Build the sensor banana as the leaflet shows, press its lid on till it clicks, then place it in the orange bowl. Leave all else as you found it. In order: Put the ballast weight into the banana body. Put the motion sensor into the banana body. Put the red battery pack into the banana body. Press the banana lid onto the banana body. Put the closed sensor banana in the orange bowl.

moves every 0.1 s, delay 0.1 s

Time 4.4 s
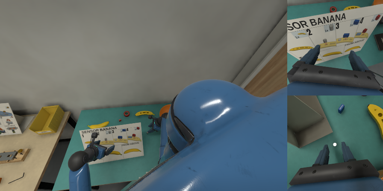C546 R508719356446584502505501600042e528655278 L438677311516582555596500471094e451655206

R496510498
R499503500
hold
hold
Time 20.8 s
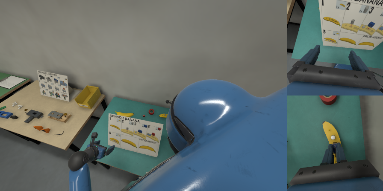C546 R560724401474596507527501596014e548637328 L438677311516582555596500471094e451655206

R499505500
R499505500
R500505500
R500505499
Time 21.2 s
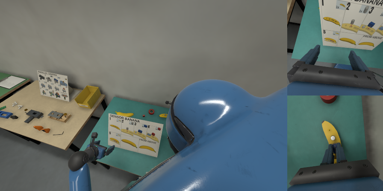C546 R559726402474596506527501596014e548636330 L438677311516582555596500471094e451655206

R501505500
R500505500
R500504500
R500502500
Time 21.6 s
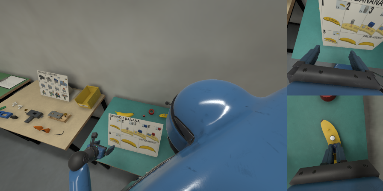C546 R559729401474596507527501596014e549634332 L438677311516582555596500471094e450655206

hold
hold
R500499499500500500512
hold
R500500500
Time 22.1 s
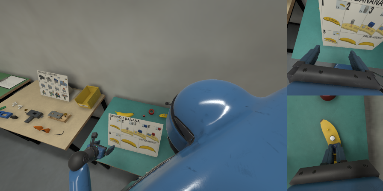C546 R559729401474596507527501596014e549635332 L438677311516582555596500471094e451655206

hold
hold
hold
hold
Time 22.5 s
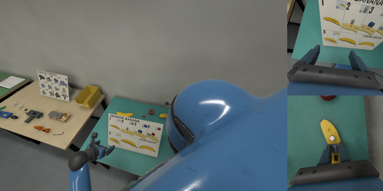C546 R559729401474596507527501596026e549634332 L438677311516582555596500471094e451655206

hold
R500488500
R498476500500500500514
R486468500499498501500
R473465501497495502500
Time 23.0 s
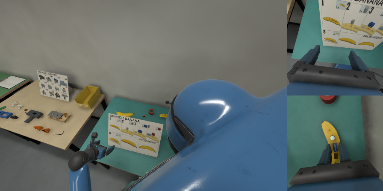C546 R558722401474596506526501596026e546639327 L438677311516582555596500471094e450655206

R462472502496493502500
R454482502494491503500
R450490502491490504500
R449494503490491505500
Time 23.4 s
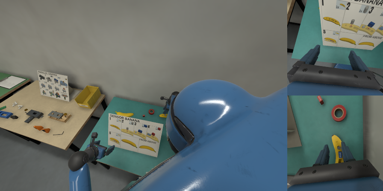C546 R538711402470595493513511599040e539638330 L438677311516582555596500471094e451655206

R449498501494492505500
R449501500500492505500
R449505499506492504500
R452509499509493504500
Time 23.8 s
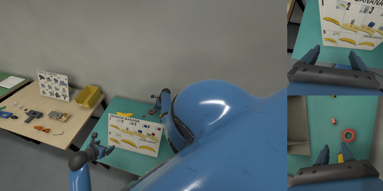C546 R518711402465593486501515599040e531637332 L438677311516582555596500471094e450655206

R456517498510494504500
R464524499509496503500
R478524500506498502500
R491518501
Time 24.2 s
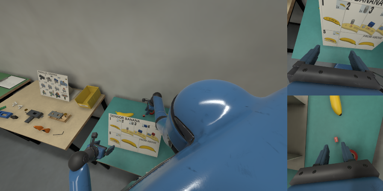C546 R500720402462592496492502600040e526640329 L438677311516582555596500471094e451655206

R498509501
R500503500
hold
hold
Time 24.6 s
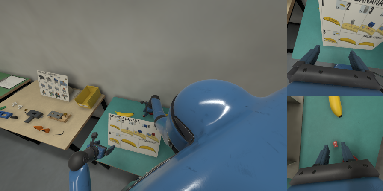C546 R498723402461592497492500600040e525639329 L438677311516582555596500471094e450655206

R495507499501497499500
R491516499501494498492
R491517500500495498500
R494514500500497499500
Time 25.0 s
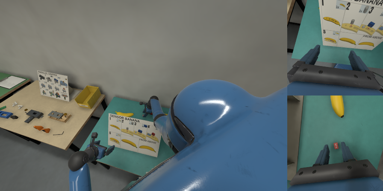C546 R496729402463593495486500599040e523636335 L438677311516582555596500471094e451655206

R498508500
hold
hold
R500499499500500500468
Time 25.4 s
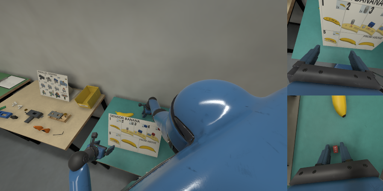C546 R495731401464593495485500599032e522633337 L438677311516582555596500471094e451655206

hold
hold
hold
hold
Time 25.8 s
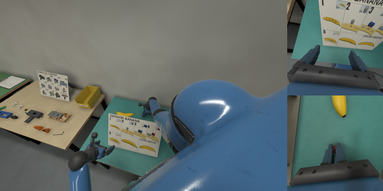C546 R495731401464593495485500599013e522634337 L438677311516582555596500471094e451655206

hold
R500488500
R503474500499501500500
R513465501495503500500
R525463501489505500500
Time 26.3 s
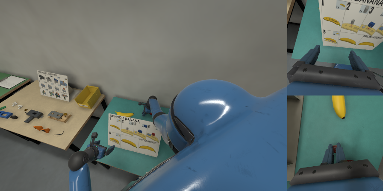C546 R496723401464593494486501599013e524638331 L438677311516582555596500471094e451655206

R538470503485508499500
R547479504485511499500
R551486503489512498500
R551490501495511498500
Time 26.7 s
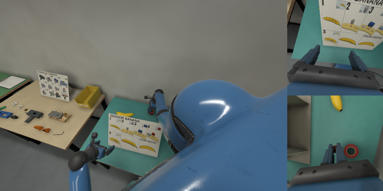C546 R514712403463591481500521598013e532632339 L438677311516582555596500471094e451655206

R551493498504512498500
R551495495510513497500
R551498492512513497500
R551500493512513498500
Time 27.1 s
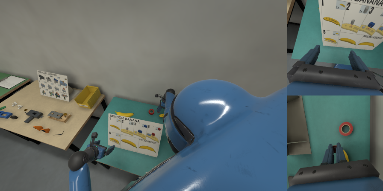C546 R537709402463593495520513597013e541640327 L438677311516582555596500471094e450655206

R551505494509513498500
R550511495506514498500
R544519495503512499500
R537525496502510499500
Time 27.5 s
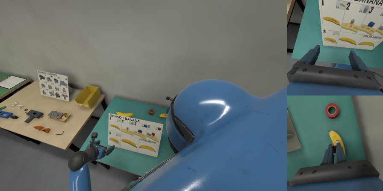C546 R559713400466593513539501592013e547642320 L438677311516582555596500471094e451655206

R522524497502507499500
R508519498
R502510500
hold
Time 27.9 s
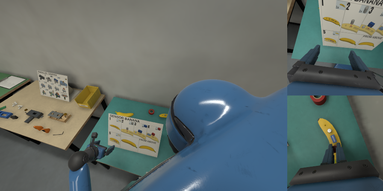C546 R567722399468593518547499588013e551641322 L438677311516582555596500471094e450655206

hold
hold
hold
R500502499
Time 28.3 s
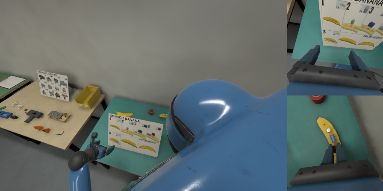C546 R567722399468593518547499588013e551641322 L438677311516582555596500471094e450655206

R500504499
R500505500
R500505500
R500505500
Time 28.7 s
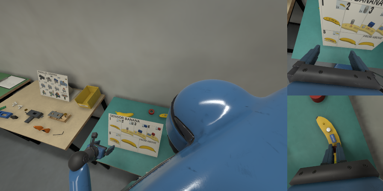C546 R567725399468593518547499589013e551640323 L438677311516582555596500471094e451655206

R500505500
R500505500
R500505500
R500505500
